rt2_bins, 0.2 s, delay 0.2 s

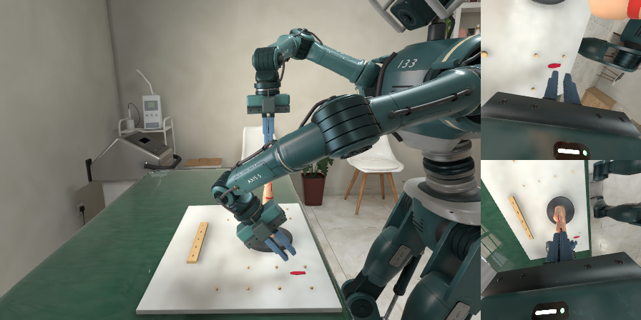R 440 -12 308, 0 0 -100, -100 -1 0, 1. L 409 166 71, -62 -1 -78, -78 -3 63, 12. Base. Camera 478 810 452, 5 -97 -24, -100 -4 -4

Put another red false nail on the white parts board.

0 127 101 104 127 145 128 255 131 124 165 127 104 128 199 128 128 128
